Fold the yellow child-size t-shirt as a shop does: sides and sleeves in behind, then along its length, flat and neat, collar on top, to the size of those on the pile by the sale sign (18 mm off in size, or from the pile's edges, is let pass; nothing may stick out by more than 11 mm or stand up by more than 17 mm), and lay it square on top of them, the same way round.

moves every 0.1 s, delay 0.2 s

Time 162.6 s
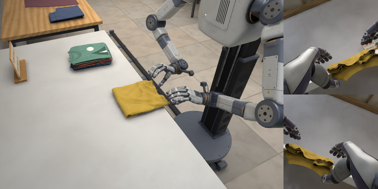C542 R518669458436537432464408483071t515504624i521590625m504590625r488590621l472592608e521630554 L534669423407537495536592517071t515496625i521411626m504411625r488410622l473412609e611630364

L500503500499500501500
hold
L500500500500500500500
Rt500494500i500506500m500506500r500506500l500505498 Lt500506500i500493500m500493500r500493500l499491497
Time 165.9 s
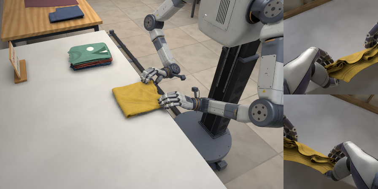C542 R506670453436537432465408483038t515518625i521571625m504571625r488570622l472572609e517629551 L522670418407537494536592516046t515490625i521429626m504429625r488429622l472427609e606629363

R502497501t501522495i500489498 L502497501t502478496i500511498m500507499r500504500l500504500
R500498500i500493499m500495500r500497500l500497500 L501498501t501484496i500510498m500508499r500506500l500505500
R499498500t500504500i500497500r500496500l500496500 L500498501500500499500t500492499i500507499m500507500r500506500l500507500
R499497500t499499502i500499501m500497501r500495500l500495500 L500498500t499500501i500502500m500504500r500506500l500506500
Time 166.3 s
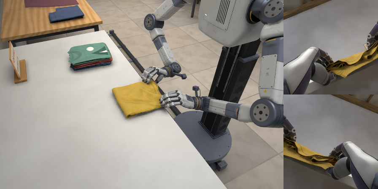C542 R507669453437538432464408483011t517536621i521560623m504564623r488565622l472567609e517628552 L523669418407537494536592517015t517466621i521438624m504434624r488434622l472432609e607628363

R500497500500500500500t499496502i500500501r500495500l500495500 L501498500t499509503i500499501m500502501r500506500l500506500
R500498500r500496500l500496500 Lm500501501r500505500l500505500
R500499500500500499500t499497501m500498500r500496500l501496500 L501499501t499506502i500500501m500502501
Rt499498501 L501500500501500499500m500502500r500503499l501502500
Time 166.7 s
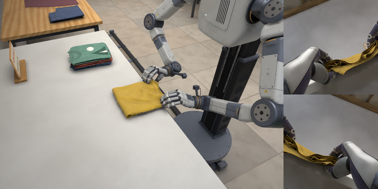C542 R508668453437538432464408483011t516534623i521559624m504561624r488559622l472561609e517628553 L524668418408538494536592517011t516466622i521440624m504439625r488441622l472439609e607628362

Rt499498501 Ll501502500
Ri500500501r500498500l500499500 L500500500500500500500i500501500m500502499r500503500l500502500
Rl500499500 Lm500502500l500502500
Rt500499500 Lm500501500
Ri500499500m500499501r500499500l500499500 Ll500501500
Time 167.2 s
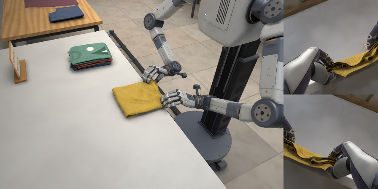C542 R508668453437538432463409483014t515530624i521560625m504560624r488555622l473557609e517628553 L524668418408538495537591517014t516471624i521441625m504442625r488446622l472444609e607628362

Rt500502500i500498500l500499500 Lt500498500i500502500m500501500
R501499500501500499500t500508498i500495498m500497499 L500499500501500499500t500494499i500504500m500502500
R501499500502500498500t501515496i500492497m500495498r500498500l500499500 L500498500501500498500t500492498i500505499m500503499r500501500l500501500
R500498501502500497500t501517495i500491497m500494498l500498500 L500498500501500497500t500492498i500504499m500503499r500502500
R500498501501500497500 L501499500501500497500i499504499m500503499l500502500
R501498500501500497500t501513495i499491497 L501499500502500497500
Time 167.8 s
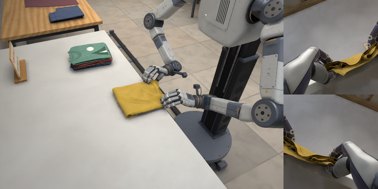C542 R508668453438541433461410481005t516536623i521556624m504557624r488554622l473556609e517627554 L524667419409540495539590518007t516466623i521444625m504443625r488447622l472445609e608627361

R501499500501500497500t501514495i499490497m500495499r500498499l500498500 L500498500502500497500t500495499m500503499r500501500
R500499500t501515494i499489496m500495498 Li500504499m500503499r500502500l500501500
Rt501516494m500494498r500498500
Rt501517494i500488496r500497500l500499500 Lt500494499l500501500
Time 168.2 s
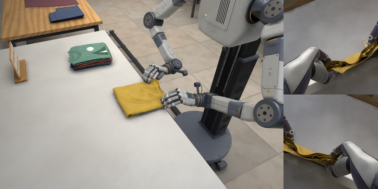C542 R508667454440544434457412480003t516537623i521556625m504555625r488553622l472554609e516626555 L524667419410544496543588520006t515465623i520445625m504445625r488448622l472447609e608626361

Lm500503499
Ri499488496m500494498l500499500 Li500505498m500504499r500501499l500501500
Rt501518493i498487495l500498500 Lt500493498r500502499l500501500
Rt501519493m501493497r500498500
Li500505499r500501500l501501500
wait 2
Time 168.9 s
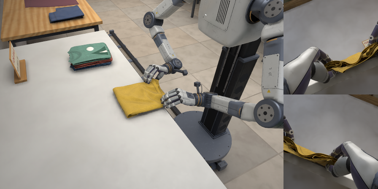C542 R508667454440544434457412480003t516537624i520555625m504554625r487550622l472550609e516626555 L524667419410544496543588520005t515465624i521445625m504446625r487451622l472449609e608626361

Li499506498m501504499r500501500l500501500
hold
Lt500492498
Lm500504498r500501500
R498497499501500498500 L499497499501500498500
R497494498502500496500 L497494498502500496500l500501500
R495491498503500494500 L496491498502500494500m500504498
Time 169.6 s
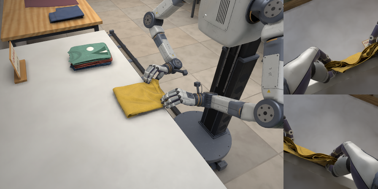C542 R508667453440545434456412480003t516537624i520555625m505554625r487549622l472550609e516626555 L524666419411545496544588520005t515465624i521446625m504446626r487452622l473450609e608626360

R495490498503500493500r500499499 L495490498503500493500i500506498
R494488498504501493500 L494488497504500493500
R494487497504500492500e491488505 L494487497504500492500r500501500
R493485496504500491500e490487504 L493485497504500491500
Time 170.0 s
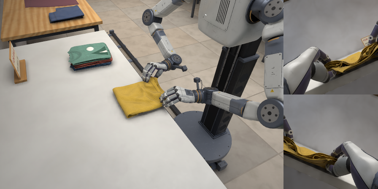C542 R506663453444554437448418476003t516537624i520555625m505554625r487549622l472550609e514623558 L522663417416553498552582524005t515465624i521446625m504446626r487452622l472451609e609623357

R492484496504500491500e490486505 L492484496504500490500
R492483496505500490500 L491483495504500490500
R491482496505500490500 L491482496505500490500
R490480496505500490500 L490480496505500490500e493484489
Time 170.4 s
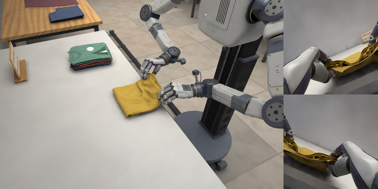C542 R503658451451563440439426472003t516537624i520555625m505554625r487548622l472550609e511618559 L519657416423564501561574528005t515466624i521446625m504446625r487453622l472451609e609619354

R489479495504500490500 L489479495505500490500e491483489
R488479495504500490500 L488479494504500490500e491483490
R487478494505500490500 L488478494504500490500t501491497e490482490
R487476494505500490500 L487476494505500490500e488480490
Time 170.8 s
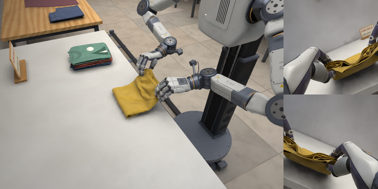C542 R499649449463575445428439467003t516537624i520555625m505554625r487548622l472550609e505610560 L515649414434575507572560534005t515466624i521446625m504447625r487453622l472451609e606611349

R486476494505500490500 L487477493505500490500e487479491
R486476494505500489500 L486476493505500490500t501490497i499506498m500504498
R487475493505500489500 L486475494505500489500t500491498m500504499
R487475494505500489500 L487475494505500489500t500490497
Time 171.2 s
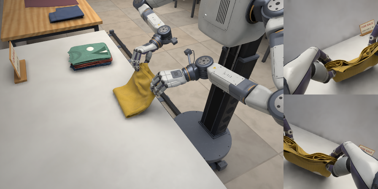C542 R494640447473582450421451463003t516537624i520555625m505554625r487548621l472550609e501604560 L510640412444582512579548537004t516466624i521446625m504447625r487453622l472451609e602604345

R487475494505500490500e485474493 L487475494505500490500
R487475494505500490500 L487475494505500490500t501489497i500507498m501505498
R486475493505500490500 L486475494504500490500t501490497m501504498
R486475493504500490500 L486475493504500490500t501489497e485473497
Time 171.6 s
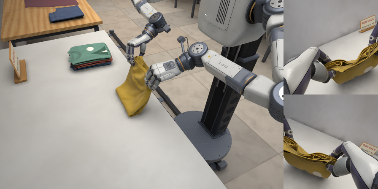C542 R489630445486589456415467460003t516537624i520555625m505554625r487548621l472550609e495594557 L505630410457588518585533540004t515466624i521446625m504447626r487453622l472451609e596595343

R487475494504500491500 L487475494504500491500t500489497m500504498
R490475496504500491500 L490474495504500491500
R492474497504500491500 L493475496504500491500
R495473498504500493500 L495473498504500493500
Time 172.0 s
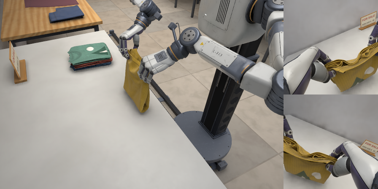C542 R484620442499592462411481458003t516537624i520555625m505554625r487548621l472550609e490585554 L500620407470592523589519542004t515466624i521447626m504448626r487453622l472451609e590585341

R498473499503500494500 L498473499503500494500
R501473500502500495500e496481495 L500473500502500495500
R502473501502500497500e497481495 L502472501502500496500
R503474501502500498500e497484496 L503473502501500497500
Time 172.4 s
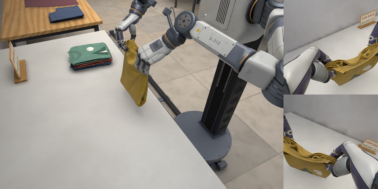C542 R483609442509594466410493458003t515537624i520555625m505554625r487548621l472550609e488577551 L499608407479594528590507542004t515466624i521447626m504448626r487453622l472451609e586578341

R503474501501500497500e498484496 L503474501501500498500
R503476502501500497500e498488499 L504477501501500498500
R504476502501500498500e499489498 L504477502501500498500e496485501
R504480502501500498500e498490498 L504480503501500498500
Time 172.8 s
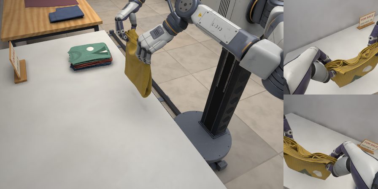C542 R484596442512594468409498458003t515537624i520555625m505554625r487548621l472550609e487569550 L500596407483594530590503543004t515466624i521447626m504448626r487453622l472451609e584570341

R504482501 L503482502501500498500
R503491501501500499500 L503491501
hold
hold
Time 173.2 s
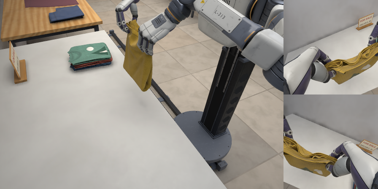C542 R486590443514594469409500458003t515537624i520555625m505554625r487548621l472550609e486566549 L502589408486594531591500542004t515466624i521447626m504448626r487453622l472451609e583566341

hold
hold
hold
hold
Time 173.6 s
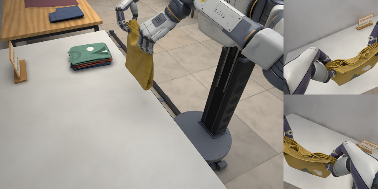C542 R486589443514594469409500458003t515537624i520555625m505554625r487548621l472550609e486565548 L502589408486594531591500542004t515466624i521447626m504448626r487453622l472451609e583566341

hold
hold
hold
hold
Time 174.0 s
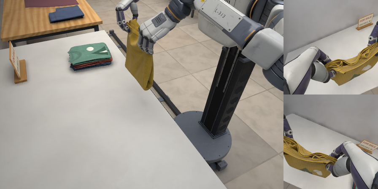C542 R486589443514594469409500458003t515537624i520555625m505554625r487548621l472550609e486565548 L502589408486594531591500542004t515466624i521447626m504448626r487453622l472451609e583566341

B500498500
B500491498
B500480496
B500469495
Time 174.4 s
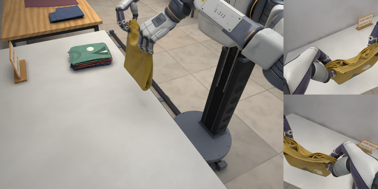C542 R486589444514594470409500458003t515537624i520555625m505554625r487548621l472550609e486565550 L501589409486594532591500542004t515466624i521447626m504448626r487453622l472451609e582566343

B500459493
B500451491
B501444490
B502439489
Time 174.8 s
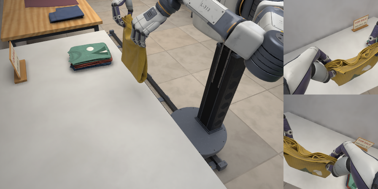C542 R478589462514594469408500460003t515537624i520555625m505554625r487548621l472550609e480565567 L493589427487594532591499540004t515466624i521447626m504448626r487453622l472451609e573566358

R499500501 B502435488
B502432488
B502431488
B503432488
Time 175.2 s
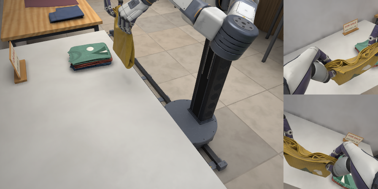C542 R465589491513594469407500463003t515537624i520555625m505554625r487548621l472550609e471565596 L479589455488594532593499537004t515466624i521447626m504448626r487453622l472451609e556566384

B505436489
B505440489
B504445490
B504453492
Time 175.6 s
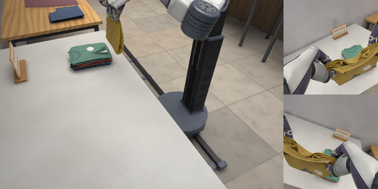C542 R452589521512594468406500466003t515537624i520555625m505554625r487548621l472550609e462565626 L464589485489594532594499534004t515466624i521447626m504448626r487453622l472451609e539566411

B503461493
B503471494
B503481496
hold
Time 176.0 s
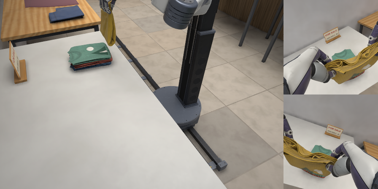C542 R444589540511594468405500468003t515537624i520555625m505554625r487548621l472550609e456565644 L456589504490594532595500532004t515466624i521447626m504448626r487453622l472451609e529566428

hold
hold
hold
hold
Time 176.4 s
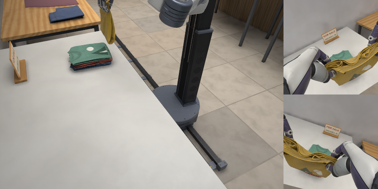C542 R443589542511594468405500468003t515537624i520555625m505554625r487548621l472550609e456565646 L455589505490594533595499532004t515466624i521447626m504448626r487453622l472451609e528566429

hold
hold
hold
hold
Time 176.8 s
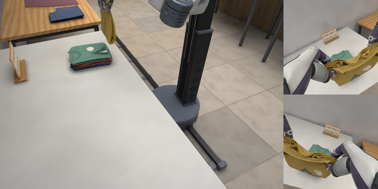C542 R443589542511594468405500468003t515537624i520555625m505554625r487548621l472550609e456565646 L455589505490594533595499532004t515466624i521447626m504448626r487453622l472451609e528566429

hold
hold
hold
R500504500e500504500 L500504500e500504500
